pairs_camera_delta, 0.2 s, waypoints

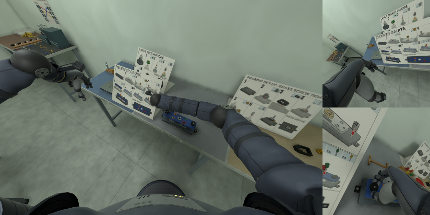R 44 27 762, 0 65 76, 74 -51 43, 19, tips 12 30 124, 24 66 125, 7 64 125, -11 43 56, -22 41 51. L -360 -76 517, 0 64 76, 17 75 -64, 73, tips 15 -3 125, 24 -91 126, 6 -91 126, -10 -40 66, -21 -39 59. Base. Head 0 50. Camera 680, 0 -64 -76

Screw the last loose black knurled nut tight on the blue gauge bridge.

R: position x=+1 y=-2 z=+1 rotation rx=+0.0 ry=+1.3 rz=+1.5 grip=-15 thumb thumb_x=+13 thumb_y=+31 thumb_z=-13 index index_x=-3 index_y=-13 index_z=-4 middle middle_x=-1 middle_y=-15 middle_z=-7 ring ring_x=+0 ring_y=+0 ring_z=+0 little little_x=+1 little_y=-1 little_z=+0 | L: position x=+0 y=-1 z=+1 rotation rx=+0.0 ry=+0.2 rz=+0.3 thumb thumb_x=+0 thumb_y=+0 thumb_z=+0 index index_x=+0 index_y=-1 index_z=+0 middle middle_x=+0 middle_y=-1 middle_z=+0 little little_x=+0 little_y=+0 little_z=+0 | base forward=+0 left=+0 turn_left=+0.0 | head pan=+0.7 tilt=-0.1
